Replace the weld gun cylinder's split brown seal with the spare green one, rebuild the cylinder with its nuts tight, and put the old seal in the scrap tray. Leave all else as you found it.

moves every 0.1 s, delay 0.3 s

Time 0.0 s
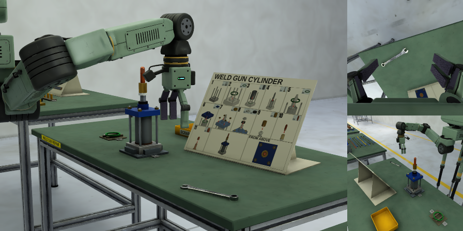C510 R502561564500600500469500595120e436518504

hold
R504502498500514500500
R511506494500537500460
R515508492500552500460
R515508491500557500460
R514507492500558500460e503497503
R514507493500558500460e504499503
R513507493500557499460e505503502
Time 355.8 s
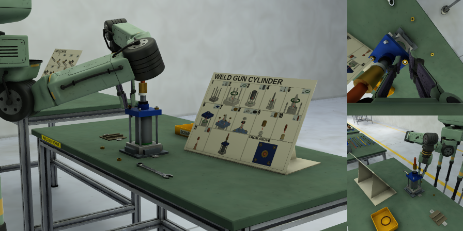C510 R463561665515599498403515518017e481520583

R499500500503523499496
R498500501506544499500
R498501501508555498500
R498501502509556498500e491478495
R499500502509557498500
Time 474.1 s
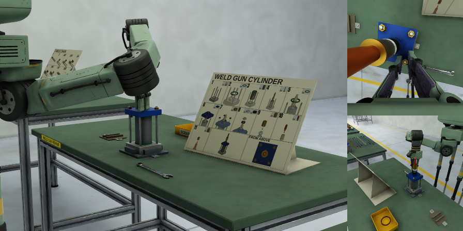C510 R474561653503599515573508432013e477527558

R501500498501554508506
R501500497501556508500
R500500497502557509500
R500500497502557508500e492487494
R499500497501556508500e496494497
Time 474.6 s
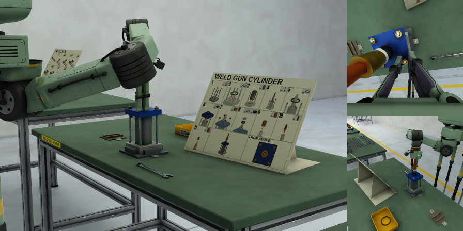C510 R474561653503599514528513405013e475522556

R499500498501557508500
R498500498502557509500e489481495
R498500498502552508500e496494497
R499500499501534505500e501503499
R500500500500513502500
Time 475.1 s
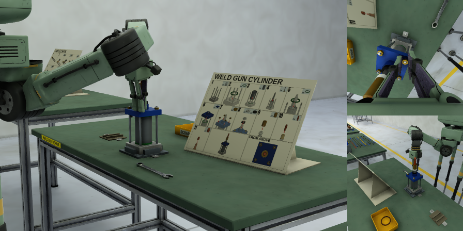C510 R474562651503599514431512429013e470513553

R500500500
hold
R500500500500500500510
R500500500500500500506
hold
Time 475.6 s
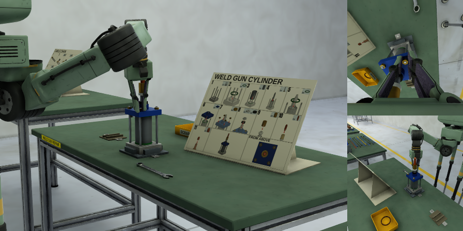C510 R473562651503599515404507472013e469512552

hold
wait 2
R500500500500496499500
R501500500499477496500
R502500501499456493500
R503500502499445492500e513526506
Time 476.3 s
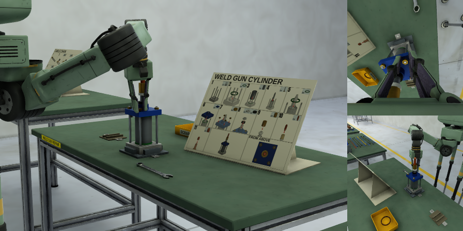C510 R473562651503599515404507472019e469512552

R502499503498444492500
R501500503498443492500
R500500503498443491500
R500500502498444491500
R499500503498443491500
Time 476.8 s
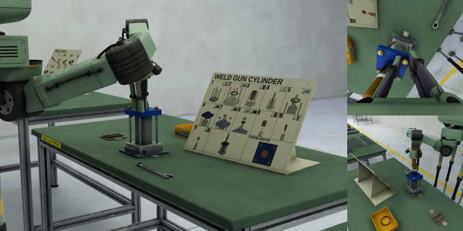C510 R474562651503599515449514415019e474521554

R499500503499443492500e503506504
R499500503499447493491
R499499501499466495500
hold
hold
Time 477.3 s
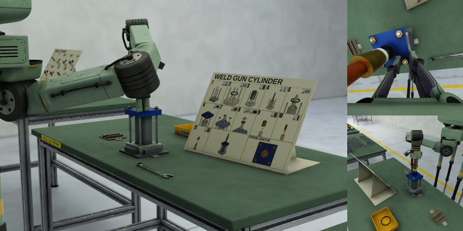C510 R474562653503599515549512414019e478529558

R500500500500504500500
R501500499500523503497
R501500498501544507497
R501501497502555509506
R501500497502557508500
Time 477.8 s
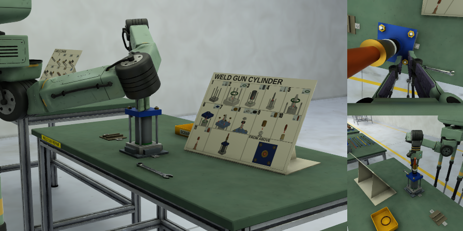C510 R474561653503599515572508431013e478529559

R500500497501558508500
R499500497501556508500
R499500497502557509500e491484494
R498500498502557509500e497497496
R498500498502557509500
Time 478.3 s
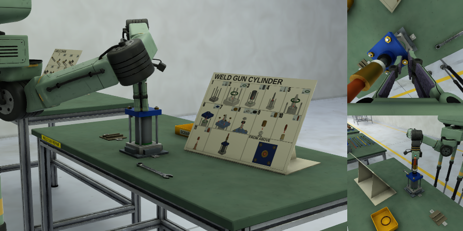C510 R474562652503599514487515402013e474519555

R498500499501554508510e492485497
R499500499500535505506
hold
hold
R500500500500496499500
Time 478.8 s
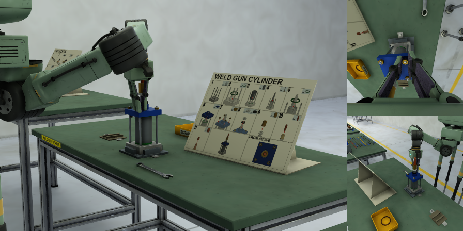C510 R473562651503599515408508461014e470513552

R501500501500477497500
R502500501499456494500
R502500502499445492500
R501500503498443491500e513524507
R501499503498444491500
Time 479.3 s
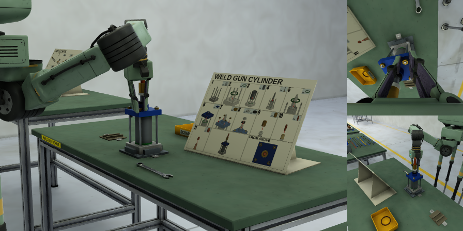C510 R473562651503599515409508460019e470513552

R501500503498444492500
R500500502498444492500
R499500503499443491500
R499500503499442491500e503506504
R499500502498448492491
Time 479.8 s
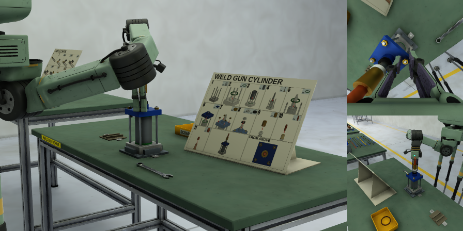C510 R474562652503599514488515402019e476524556

R499499501499467495500
R499500501500488499500
R500500500500498500500
R500500500500504500500
R501500499501523503500
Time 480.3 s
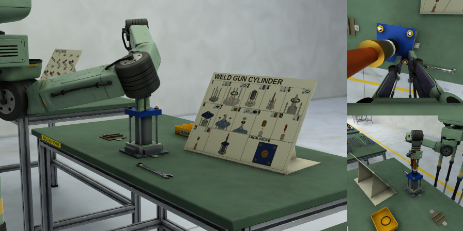C510 R474561653503599515572508431014e478529559

R501500498501544507497
R501500498501554508506
R501500497501557508500
R500501497502557508500
R500501497502557509500
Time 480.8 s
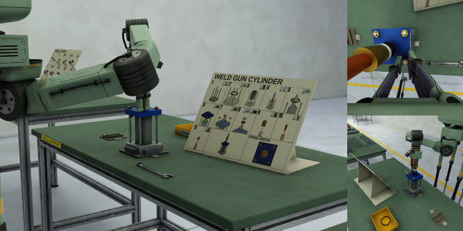C510 R474562653503599515547512413013e477526557

R499501497502556509500e493489495
R499500498501557509500e496494497
R498500498501558508500
R498500498501554508500e490481496
R499500499501533505500
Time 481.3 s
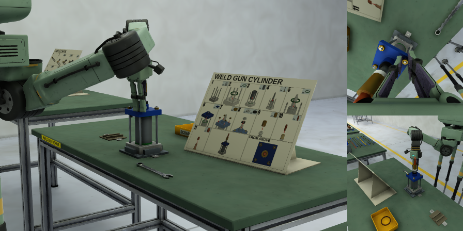C510 R474562651503599515448514416013e472516553

R500500500500513502500
R500500500
hold
R500500500500500500510
R500500500500500500506
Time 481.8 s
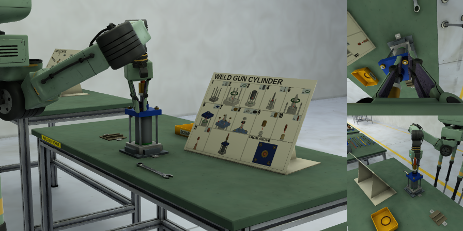C510 R473562651502599515404507472013e469510552

hold
hold
R500500500500496499500
R501500500500477496500
R502500501499456494500
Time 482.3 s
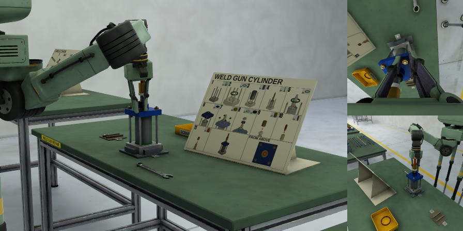C510 R473562651503599514404506472019e469510552

R503500502498445492500e513525506
R502500503498443492500
R501499503499443491500
R501499503499443491500
R500500503498443491500
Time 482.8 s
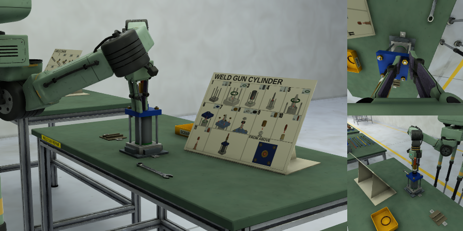C510 R474562651503599514432512428019e472517553

R500500503498443492500e510522510
R498500503498443492500e506512507
R498500502499447492491e501500503
R499500501499467495500
R500500500500487498500
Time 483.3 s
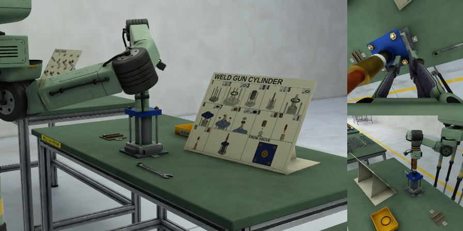C510 R474562653503599515530513405019e477528557

hold
R500500500500504500500
R501500499500523503500
R501501498501544507497
R501501498502555508506
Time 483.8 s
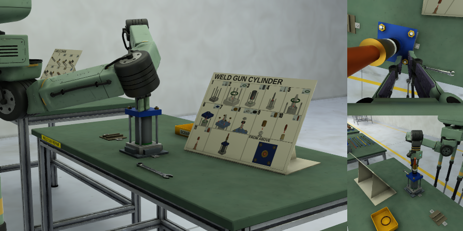C510 R474562653503599515573508432013e478528558

R501501497502556508500
R500501497501557508500
R500501497501557509500e490481494
R499501497501557509500e496494497
R499500498502556508500e496495496
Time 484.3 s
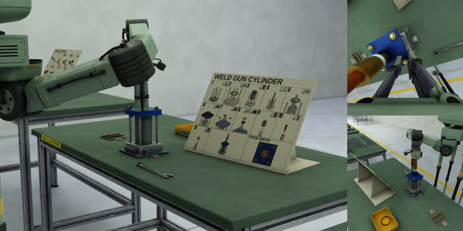C510 R474562652503599515507515401013e474520555

R498500498502557508500
R498500498501553508510
R499500499501534506506
R500500500500512502500
hold
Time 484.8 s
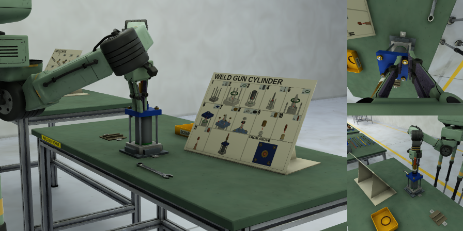C510 R474562651503599515418511444013e470513552

R500500500500496499500e503505501
R501500500500477496500e507514500
R502500501499456494500
R502500502498445492500
R502500503498443491500
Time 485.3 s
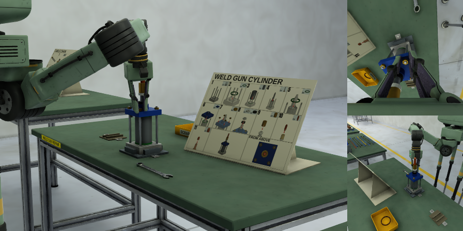C510 R473562651503599515405507470019e468510552

R501500503498443491500e513525508
R501499503498444492500
R500500503498444492500
R500500503499443491500
R499500502499443491500
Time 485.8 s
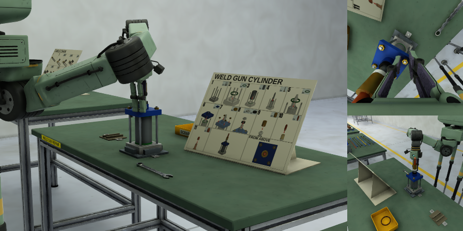C510 R474562652503599515468515406019e474521555

R499500502499446492491e501501503
R498500502499466495500
R499500501499487498500
hold
hold
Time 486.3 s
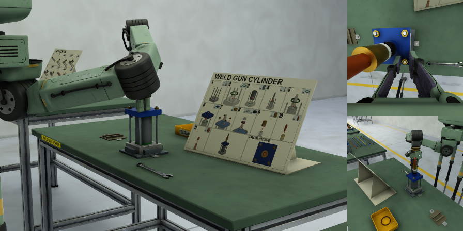C510 R474562653503599515564510424019e478529558

R500500500501500500497
R500500500501504501497
R501501499501523503497
R502501498501544506506
R501501498501554508500
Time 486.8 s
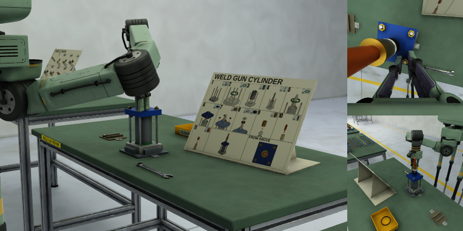C510 R474562653503599515573508432013e478528558

R501501497501557509500
R500501497502557509500
R500501497502557508500e490483493
R499500497501556508500e497495497
R499500498501558509500
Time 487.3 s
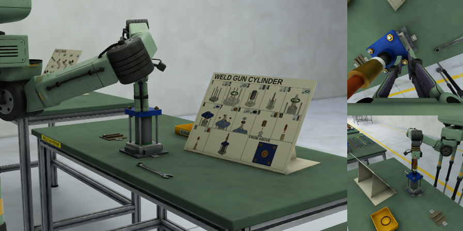C510 R474562652502599515496515401013e474520555

R498500498501557509500
R498501498501553508500e488480496
R499500499501533505500
R500500499500513502500
R500500500500502500500
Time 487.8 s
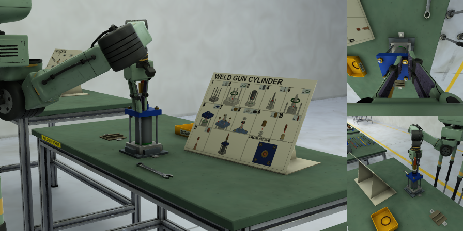C510 R473562651503599514412509453013e470512552

hold
hold
R500500500500500500510
R500500500500500500506
hold
hold
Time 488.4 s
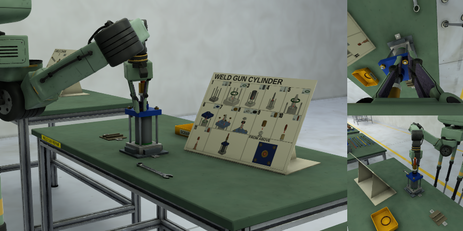C510 R473562651503599515404507472013e468509552

R500500500500496499500
R501500500499477496500
R502500501499456493500
R502500502499446492500
R503500503498443492500e515527507
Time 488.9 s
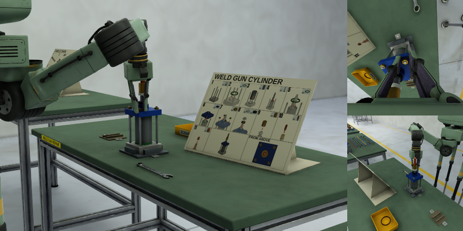C510 R473562651503599515405507470019e468509552

R502500503498443492500
R501500503498444492500
R500500503498443491500
R500500503499444491500
R499500503499443491500
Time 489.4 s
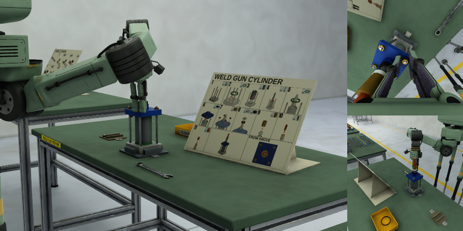C510 R474562652502599515467515407019e474521555

R498501502499448492491e502504503
R499500501499465495500
Re498494499
hold
R500501500500504500500
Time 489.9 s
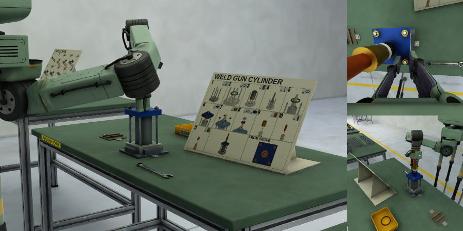C510 R474562653503599515564510424019e478528558

R501501500501523503500
R502501499501544506497
R502501498502556508506
R501501497502556508500
R500501497502557509500
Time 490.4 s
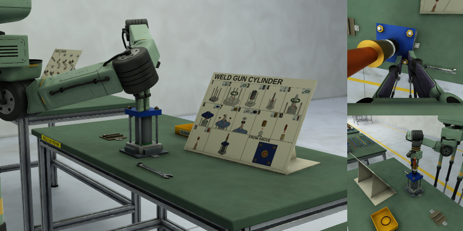C510 R474562653503599515564509424013e477525557

R500501497501557509500e494490496
R499501497501556508500e498497498
R499501498501557508500
R498501498502557509500
R498501498502553508510e487479496
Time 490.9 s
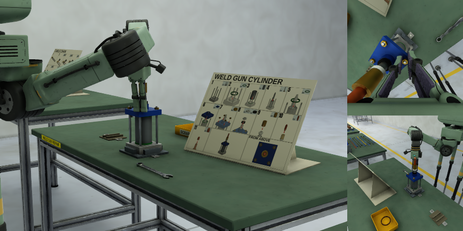C510 R474562652503599515466515407013e472516553

R499501499501534505506
hold
hold
R500500500500496500500
R501500501499477497500
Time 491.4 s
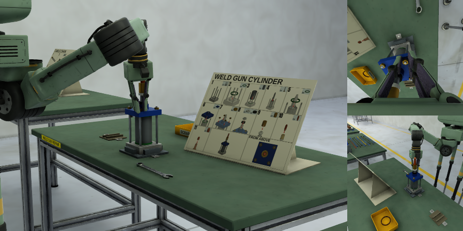C510 R473562651503599515405507470019e467508552

R502499502499456493500
R502499502499445492500
R503500502499444491500e514527506
R503501503499442491500
R501500503498443491500
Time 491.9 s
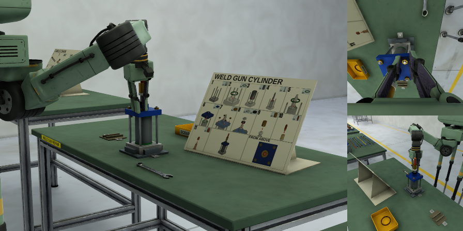C510 R473562651502599515419510443020e469512552

R501500503498443491500
R500501504499444491500
R499501503499443491500
R498501502498446492490
R499501502499467495500e502504503
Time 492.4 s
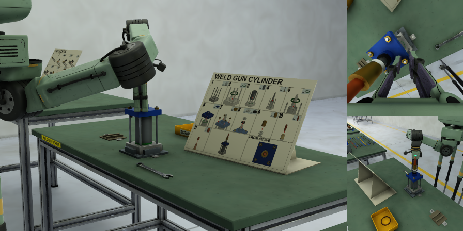C510 R474562652502599514509514401019e476524556

R500501501500487498500
hold
hold
hold
R501500501500504500500
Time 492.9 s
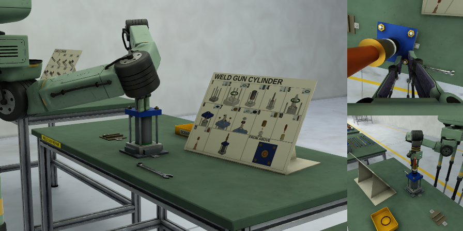C510 R474562653503599514573508432014e478528558

R501501500501523503500
R502501499502544507500
R502501498502555508500
R501501497501558508500
R500501497501557508500
